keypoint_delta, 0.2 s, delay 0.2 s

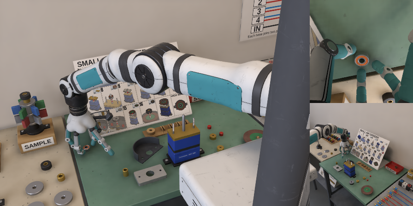R -288 756 945, 0 100 0, -76 0 -65, 40, tips 0 -28 147, 113 -37 129, 16 23 146, -16 22 146, -113 -36 129. Base. Camera 775, -3 53 85, 100 5 0

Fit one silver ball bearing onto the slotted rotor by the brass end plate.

R501502500504499503497499497i500500500m500500500r500501500l500500500 B500500500
